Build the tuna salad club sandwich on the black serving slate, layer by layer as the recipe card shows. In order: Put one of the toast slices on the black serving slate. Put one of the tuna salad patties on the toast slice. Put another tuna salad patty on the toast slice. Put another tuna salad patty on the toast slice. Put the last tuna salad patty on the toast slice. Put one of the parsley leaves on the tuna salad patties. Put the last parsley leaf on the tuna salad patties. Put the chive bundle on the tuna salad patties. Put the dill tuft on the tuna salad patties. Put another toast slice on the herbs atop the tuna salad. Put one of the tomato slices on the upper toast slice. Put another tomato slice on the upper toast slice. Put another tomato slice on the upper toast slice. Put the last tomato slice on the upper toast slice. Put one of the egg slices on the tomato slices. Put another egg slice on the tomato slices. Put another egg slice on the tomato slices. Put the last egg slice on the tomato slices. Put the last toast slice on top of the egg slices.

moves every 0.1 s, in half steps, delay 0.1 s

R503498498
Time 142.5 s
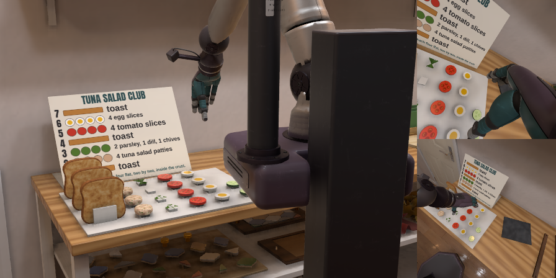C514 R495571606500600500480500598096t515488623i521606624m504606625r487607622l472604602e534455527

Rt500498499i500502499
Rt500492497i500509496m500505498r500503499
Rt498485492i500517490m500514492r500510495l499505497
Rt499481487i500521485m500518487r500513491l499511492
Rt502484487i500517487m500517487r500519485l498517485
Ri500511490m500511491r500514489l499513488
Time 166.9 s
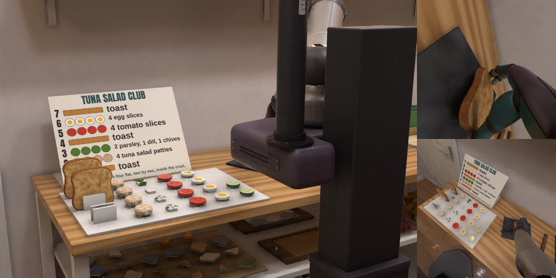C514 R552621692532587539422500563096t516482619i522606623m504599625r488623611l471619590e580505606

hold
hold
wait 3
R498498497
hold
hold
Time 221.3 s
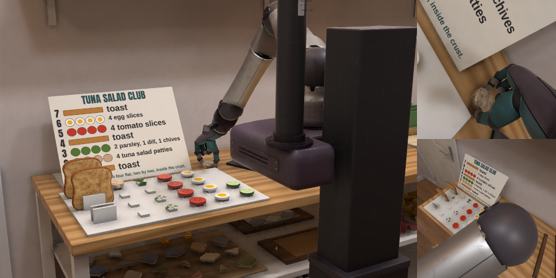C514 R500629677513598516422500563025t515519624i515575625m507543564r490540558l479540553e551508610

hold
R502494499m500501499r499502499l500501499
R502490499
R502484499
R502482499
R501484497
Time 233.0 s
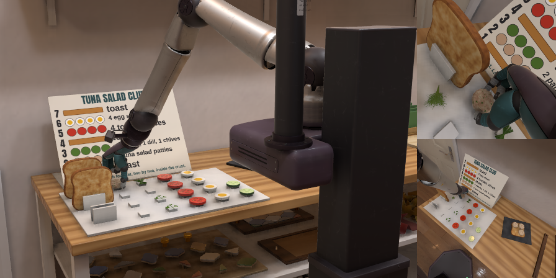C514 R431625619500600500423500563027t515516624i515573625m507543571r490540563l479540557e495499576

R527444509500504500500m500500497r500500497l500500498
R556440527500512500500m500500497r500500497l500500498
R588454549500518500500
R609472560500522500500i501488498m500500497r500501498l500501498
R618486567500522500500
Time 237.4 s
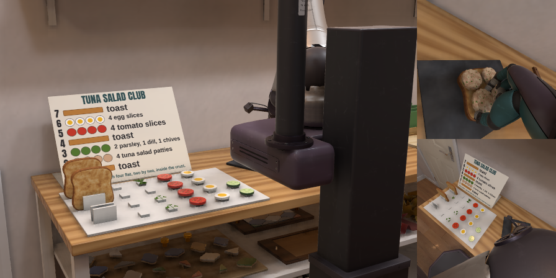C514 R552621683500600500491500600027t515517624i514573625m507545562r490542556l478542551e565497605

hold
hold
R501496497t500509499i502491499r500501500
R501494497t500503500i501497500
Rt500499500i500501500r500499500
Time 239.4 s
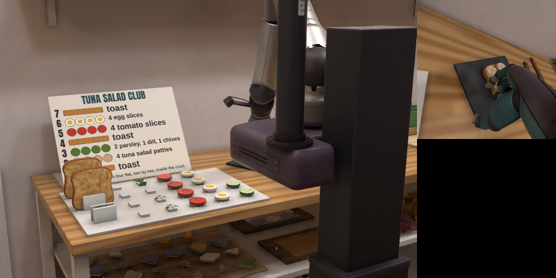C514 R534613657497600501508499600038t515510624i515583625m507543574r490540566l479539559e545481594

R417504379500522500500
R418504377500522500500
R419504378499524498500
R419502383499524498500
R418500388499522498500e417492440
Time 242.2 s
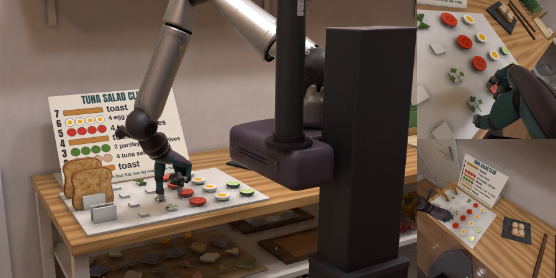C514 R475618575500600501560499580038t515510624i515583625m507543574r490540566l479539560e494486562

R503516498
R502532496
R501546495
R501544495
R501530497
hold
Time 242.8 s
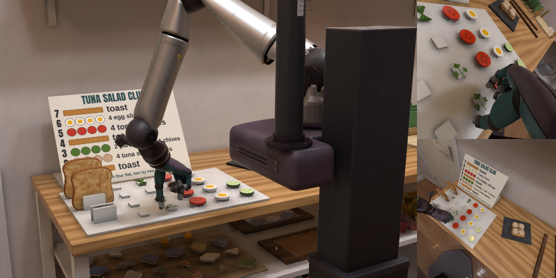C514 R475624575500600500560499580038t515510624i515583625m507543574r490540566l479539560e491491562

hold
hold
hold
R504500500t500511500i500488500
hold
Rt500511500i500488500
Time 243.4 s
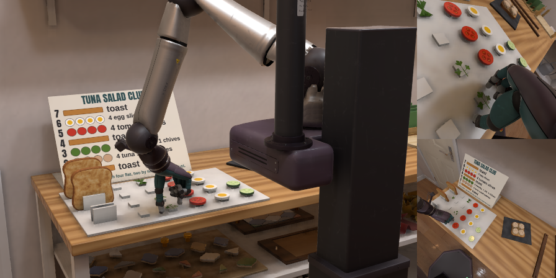C514 R474626575500600501560499580034t515513625i514580626m507543574r490540566l479539560e490493562

R504498500t500510500
Rt500508500i500494500
Rt501499499i501496499
Rt501502499i502491498m500501499r500500499l500500499
Rt501508498i502488497m500500497r500500497l501500497
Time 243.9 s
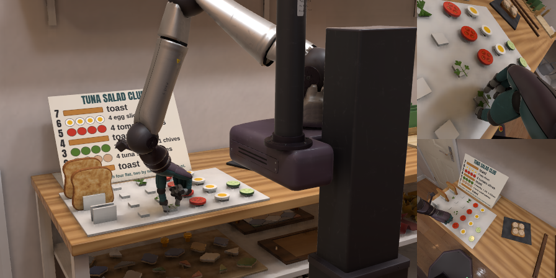C514 R475626575500600501560499580018t515522625i515569626m507543574r490540566l479539560e490493562

Rt500512497m500500497
Rt501513497i501490498m500500497r500500497l501500497
Rm500500497r500500497
Ri501489497m500500497l500500498
Ri501488497m500500497r500500497l500500498
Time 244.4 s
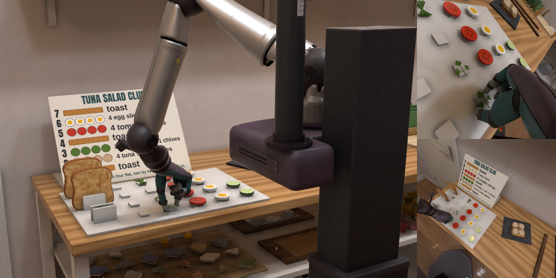C514 R475626575500600501560499580017t515524624i515568626m507543569r490540562l479539556e490493562

hold
Rm500500497r500501497l500501498
hold
R503496501
R506476506m500501498r500501498l500501498
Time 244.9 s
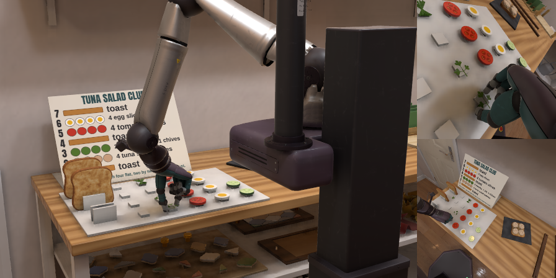C514 R475626575500600501560499580017t515524624i515568625m507544565r490541558l479540553e490493562

R514456515498498501500e528460500
R530444545498496501500
R548444576500492500500m500501499r499502499l500501500
R562458603500490500500
R570472615499486498500
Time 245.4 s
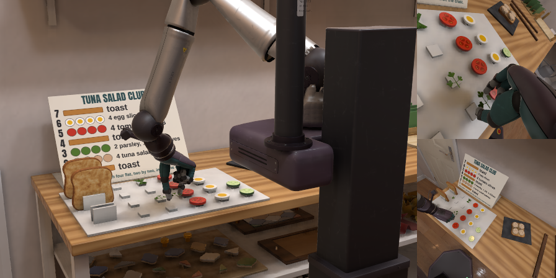C514 R480618583500600500558500582018t515524624i515568625m507545563r490543556l478542551e499483565

R570482619499486498500
R570488619502486499500
R574490621502486499500
R578494625500486500500
R581492629500488500500e548494541
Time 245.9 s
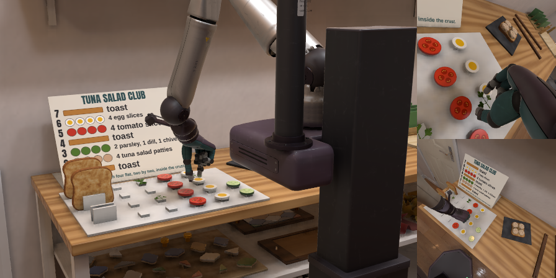C514 R492615605501600500551500586018t515524624i515568625m507545562r490543556l478542551e508480572

R580492627500488500500
R580492624503488501500
R581494622503486501500
R584496622501486502500
R581494622500486500500
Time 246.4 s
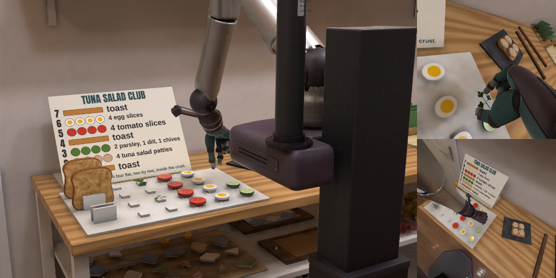C514 R508614631501600500542500591018t515524624i515568625m507545562r490543556l478542551e518479581

R583494621500486500500
R582494619503486501500
R579496618503488501500
R573494620501488502500
R571490621501488502500
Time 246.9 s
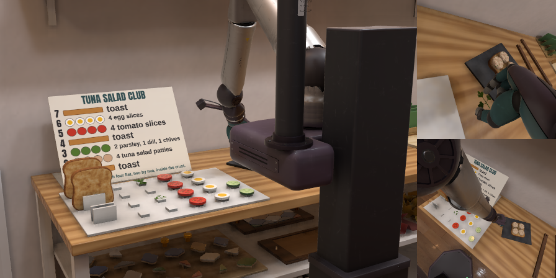C514 R524613656501600500533500594018t515524624i515568625m507545562r490543556l478542551e528483590

R574486621501486502500
R575486620503486501500
R574488621503486501500
R574494621501486502500
R573500617501488502500
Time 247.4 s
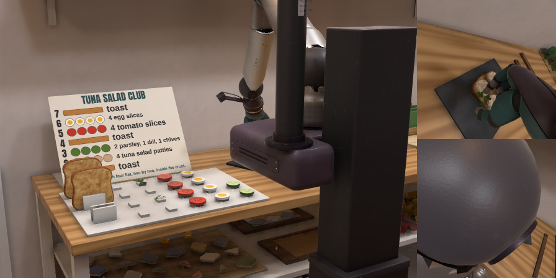C514 R539612681501600500524500597018t515524624i515568625m507545562r490543556l478542551e545490600

R563508595501490502500
R546514568
R525512537502496499500
hold
R502500503502498499500
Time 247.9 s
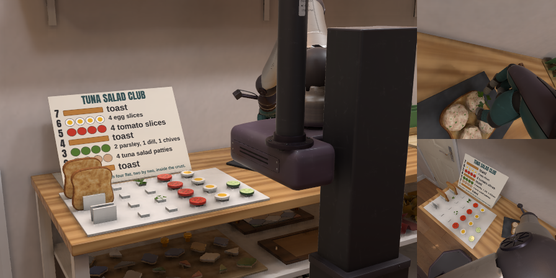C514 R550613700500600500518500598018t515524624i515568625m507545562r490543556l478542551e566503608

hold
hold
hold
R497512495
R496524493
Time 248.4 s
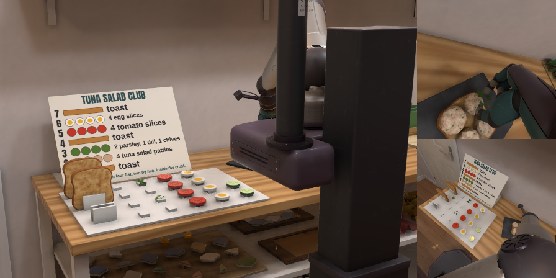C514 R551614701500600500517500599018t515524624i515568625m507545562r490543556l478542551e566504608

R498532492
R499528494
R501518495
hold
Rt500511498i502488497
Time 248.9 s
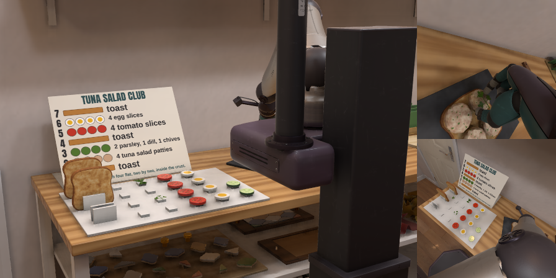C514 R550619700500600500517500599018t515524624i515568625m507545562r490543556l478542551e564506609

hold
hold
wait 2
R500498496
hold
R498498497
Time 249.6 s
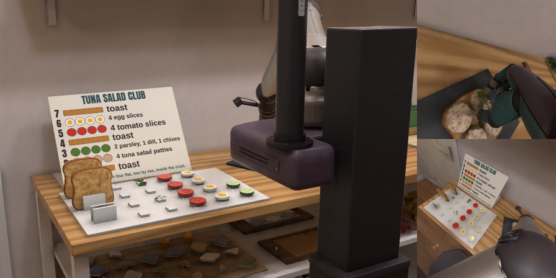C514 R550619700500600500517500599018t515523624i515567625m507545562r490543556l478542551e564506609

hold
hold
hold
R501496497498500501500t501509498i501491498
R502494499t500503500i500497500
Rt500499500i500501500
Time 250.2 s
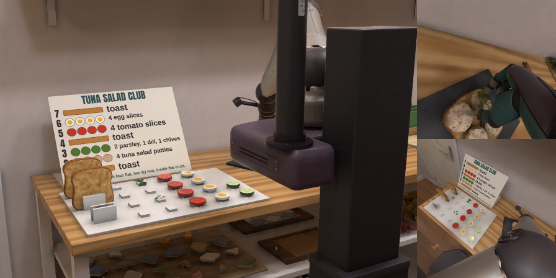C514 R550619700500600500517500599018t515523624i515568625m507545562r490543556l478542551e564506609

Rt500497500i500503500
Rt500495500i500505500
Rt500495500i500506500m500499505r500498504l501498503
Rt500498500m500498507r500499503l500499503
Rt501500500m500498507r500498506l500499504
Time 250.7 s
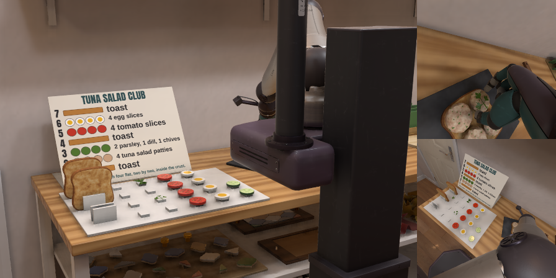C514 R550619700500600499517501599027t514517624i515575626m507544567r490542559l478541553e566506609

R500486496t501493500i500508500m499500506r500499504e493490497
R498464492m499500505r500500504
R481446476503502501500r500500502l500500502
R457442449503506501500r500500502
R433456421500510500500r500500502
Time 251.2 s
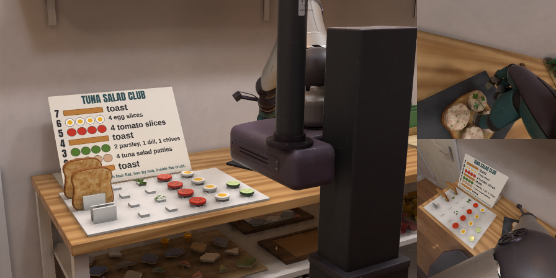C514 R549613698500600500518500598037t515511624i515583626m506543574r490541564l478540557e565502608

R419474402500512500500r500500502l501500501
R417490394499514498500
R417500391499514498500r500499501e378454453
R417504394499514498500l500499501
R416502392500514500500
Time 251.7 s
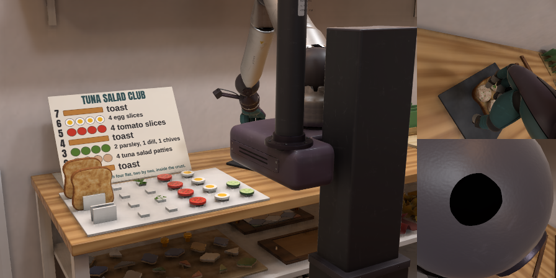C514 R533609679500600500526500597038t515510624i515583626m506543574r490540566l478540558e544488599

R417502391500514500500
R421502393500514500500l501500501
R424506394500514500500
R424506394500514500500
R421506393500514500500
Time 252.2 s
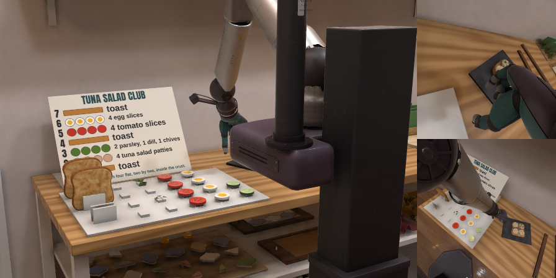C514 R516610657500600501536499593038t515510624i515583626m506543574r490540566l479539560e526482589

R420504392498514501500e445492456
R420506392498514501500
R419508390497514499500
R416508389499514498500
R419506390499514498500
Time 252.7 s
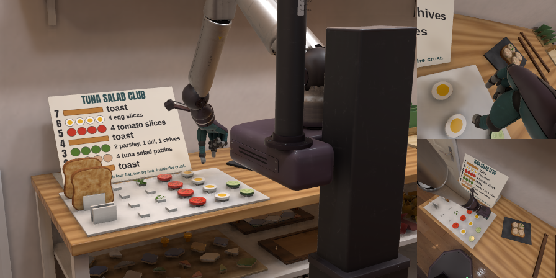C514 R499612635500600500545500589038t515510624i515583626m506543574r490540566l479540560e515480580

R421506389500512500500
R422506386500512500500
R420504387500514500500
R419504390498514501500e452514459
R422506395498514501500
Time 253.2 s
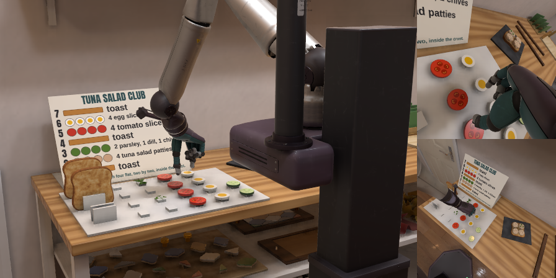C514 R481613612500600501553499585038t515510624i515583626m506543574r490540566l479540560e505482572

R427512399498512501500
R437518412500512500500
R451524431
R469524456500506500500
hold
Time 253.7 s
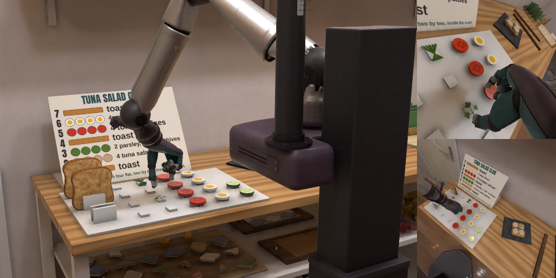C514 R467616594500600501560499580038t515510624i515583626m506543574r490540566l479540560e496487565

R497506490
hold
hold
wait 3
R504498502
hold
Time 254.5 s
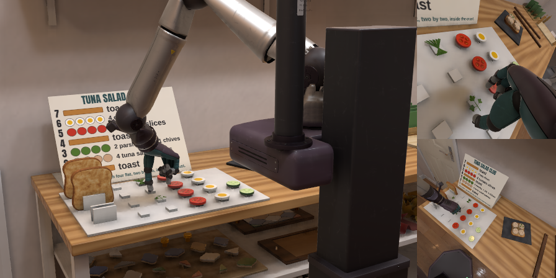C514 R466618592500600500561500580038t515510624i515583626m506543574r490540566l479540560e494489564

hold
R504498500
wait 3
R502518499
R500536500
R500548500
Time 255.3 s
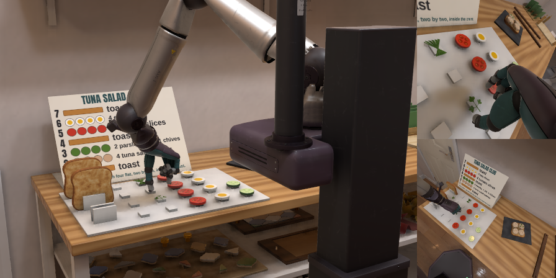C514 R466619593500600500561500580038t515510624i515583626m506543574r490540566l479540560e493490565

R498544501
R500530500
hold
hold
hold
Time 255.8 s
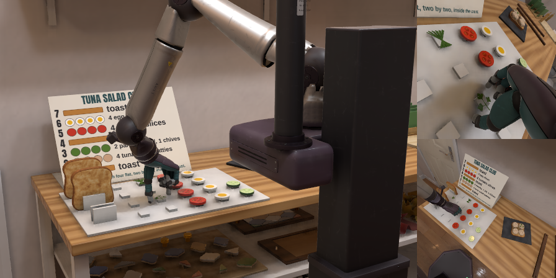C514 R466626593500600500561500580038t515510624i515583626m506543574r490540566l479540560e490495566

hold
R503498498t500512500i500489500
hold
Rt500511500i500488500
Rt500510500
Ri500493500
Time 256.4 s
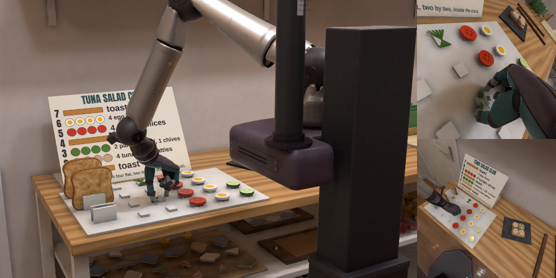C514 R466626593500600500561500580021t515522624i515572626m506543574r490540566l479540560e490495566

R503500498t500499499i500496499
Rt500502499i501491498m500500499r500500499l500500499
Rt500507498i501488497m501500497r500500497l500500497
R502498499t501512497i501489497
Rm500500497r500500497l501500497
